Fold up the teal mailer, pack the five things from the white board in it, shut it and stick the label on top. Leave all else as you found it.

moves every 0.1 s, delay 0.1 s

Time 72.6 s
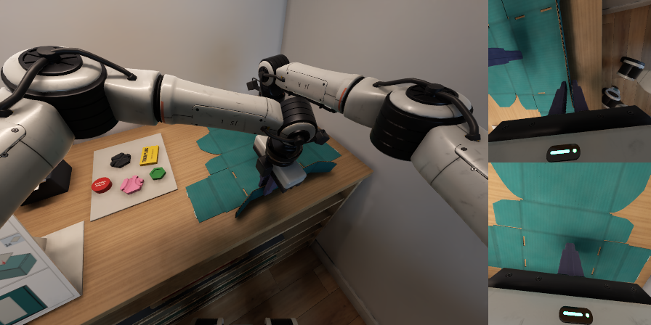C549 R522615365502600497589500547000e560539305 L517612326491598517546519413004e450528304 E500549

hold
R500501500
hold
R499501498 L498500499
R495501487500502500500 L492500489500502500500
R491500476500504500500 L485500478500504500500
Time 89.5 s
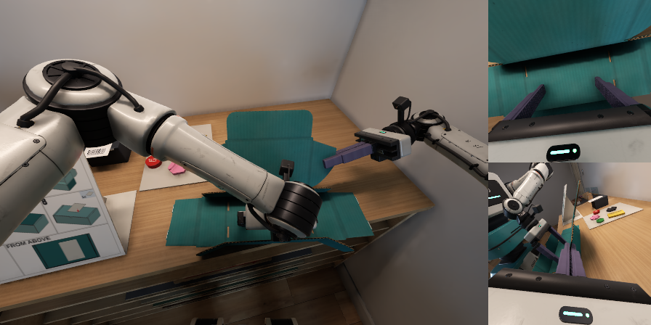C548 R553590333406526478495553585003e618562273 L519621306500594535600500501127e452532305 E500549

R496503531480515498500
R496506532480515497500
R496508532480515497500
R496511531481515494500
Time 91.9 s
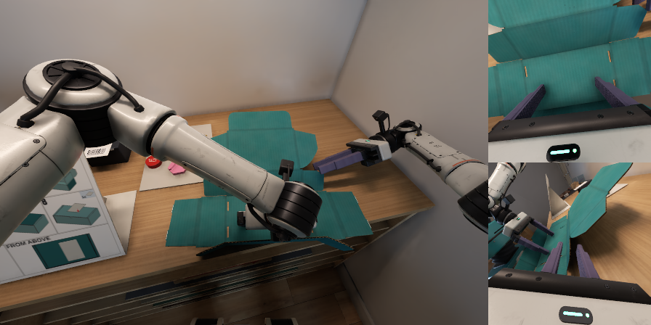C548 R556609341408532476500560580036e603564286 L519622306499594535600500502127e452532305 E500549

R471513488502491494500
R468514489500495495500e507503494
R470512493500498496464
R483507497
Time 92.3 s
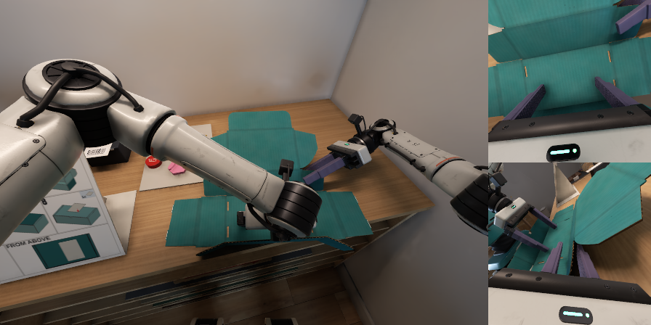C548 R544614335415540466495558581036e601565287 L519621306499594535600500502127e452531305 E500549

hold
hold
hold
hold
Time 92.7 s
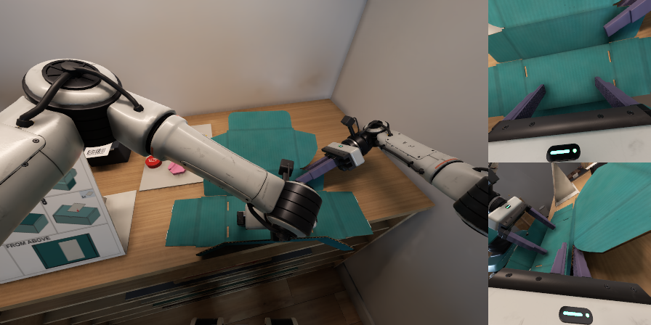C548 R541615335415541466495558582005e602565286 L518621306499594535600500502127e452531305 E500549

L497505501499501500460
L498485501499500500460e498487499
L498462500499498500460
L494449495499497498500
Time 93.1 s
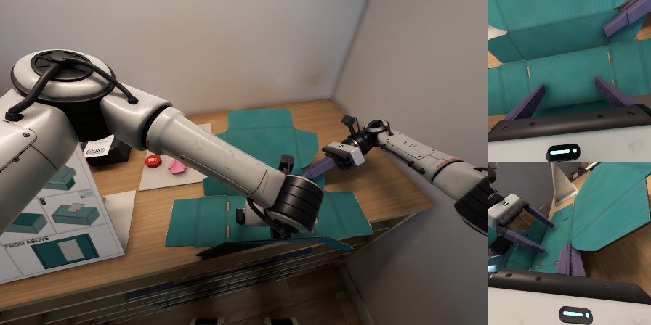C549 R541615335415540466495558581003e603565286 L518616306499594534600500503125e452529304 E500549

R499500500502500500500 L484453491497498498460
R497499504509499501500 L467468491495499496460
R496498509517499501500 L454482491492501494460
R495498511520500501500 L448489491491502492460
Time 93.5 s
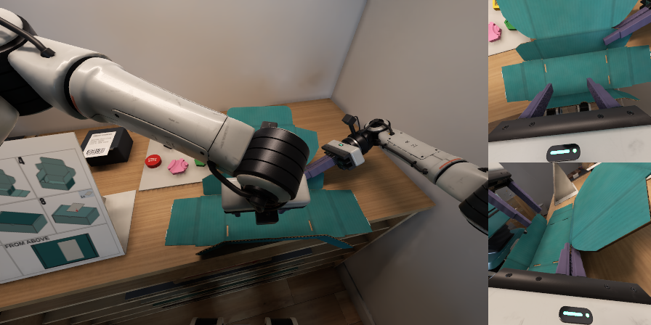C548 R540614336415543469494550586003e604565285 L508599303504596529600495505087e438519304 E500549

R495499511520500502500 L447493490491501493460
R496499510521500502500 L452502486490501494500e432508473
R496500510520500502500 L460514480488501496500e448515475
R498500506512501501500 L476527470487500499460e472520487
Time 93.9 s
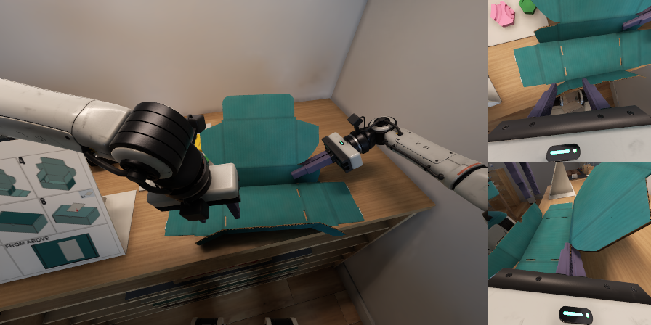C549 R539613340414549483493521597003e610565280 L487598298515598515599484505054e406522295 E500549

L491535465488500502460
L498524477492500502460
L500508492497500501460
hold
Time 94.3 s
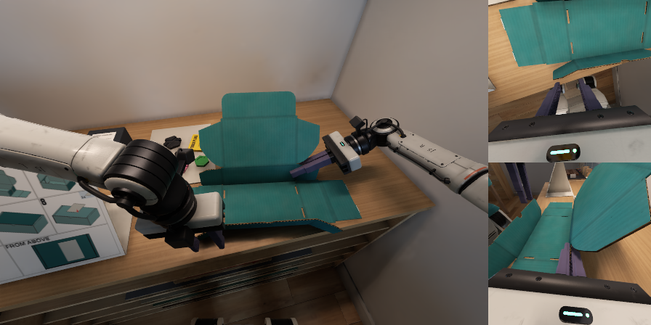C549 R538614341414549487494515599003e612565278 L482609287514599501599486507035e399530293 E500549

L500500501500500500475
hold
L500500500
hold
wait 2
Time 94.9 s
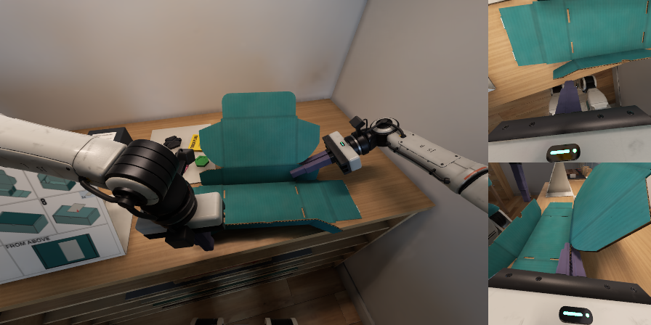C549 R538614341414549487494515599003e612565278 L482609287514599501599486507000e399530293 E500549

L497506502
L495513503
L494519504
L494521505
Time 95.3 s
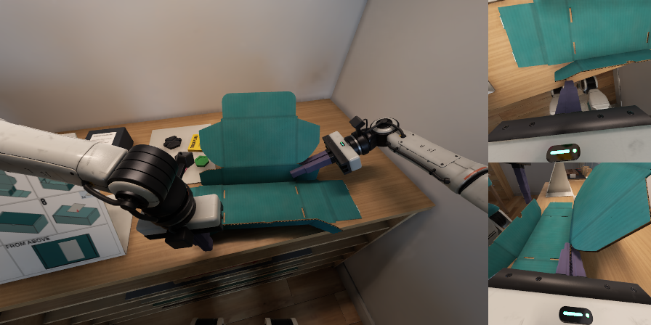C549 R538614341414549487494515599003e612565278 L481613287514599501599486507000e398532292 E500549

L490512514
L486500523
R500501500 L487493530
R500501500501499500500 L493493533e499493498
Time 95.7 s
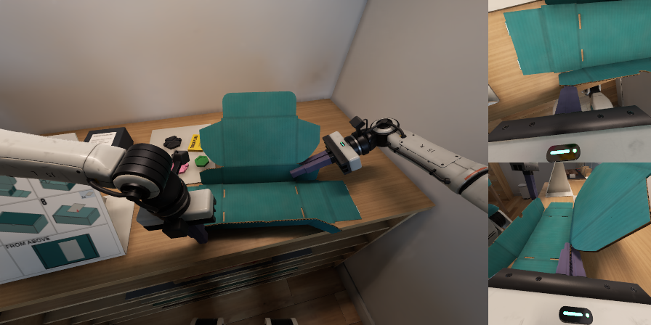C548 R538614342414549488494515599003e612565278 L476616295514599501599486507000e394534289 E500549

L506493535e511492508
L518493534
L529494527
L536497516
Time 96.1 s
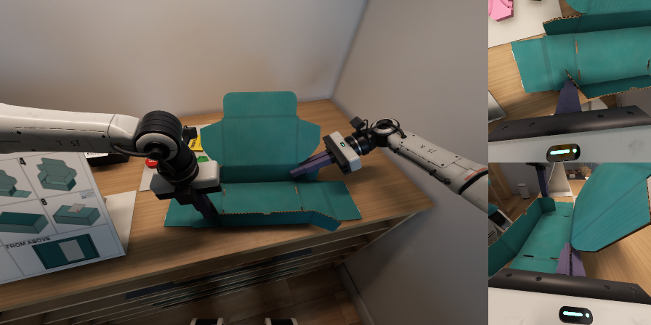C548 R538614342414549488494514599003e612565278 L480613309514599500599486507000e398532292 E500549

L537500504
L533502494
L526503485
L520504481
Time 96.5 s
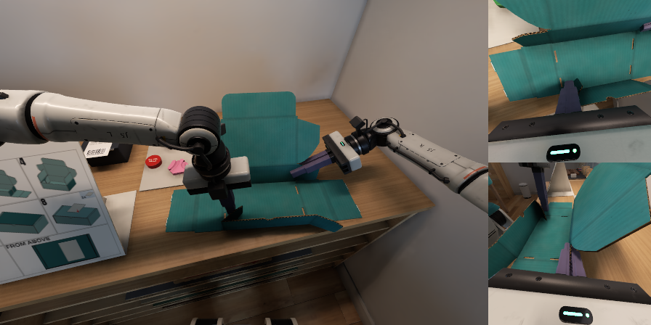C549 R538614341414549487493514599003e612565278 L495614309513599501599487507000e412533299 E500549

L513504483
L506503488
L502502494
L498499500
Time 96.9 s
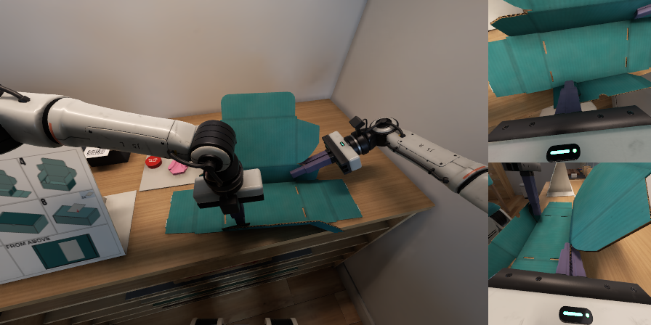C548 R538614341414550486493514599003e612565279 L500615303514599501599486507000e417534301 E500549

L486487513
L473474525
L467464522e469479485
L470462511e472477484
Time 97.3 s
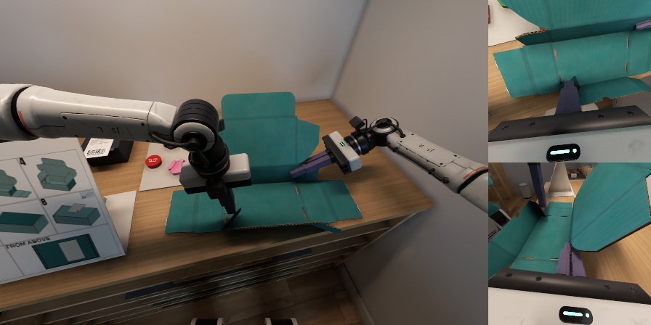C548 R538614341414549487493514599003e612565278 L492607310514599501599486507000e411531299 E500549

L483480491e484489490
L496503477e495500497
L501515482
L501516496
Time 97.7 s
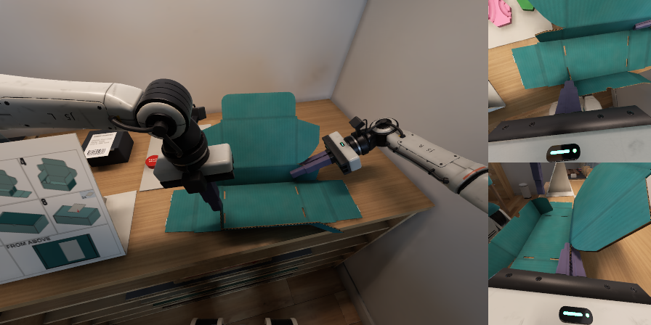C548 R538614341414549487493514599003e612565278 L486602305514599501599486506000e403526295 E500549

L500512508
L499510513
L499509515
L499508513
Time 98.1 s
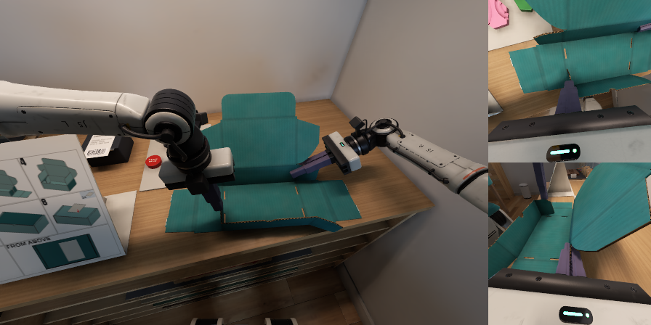C548 R538614341414549487493514599003e612565278 L486605309514599502599486507000e403528295 E500549

L499506509
L499504505
hold
hold
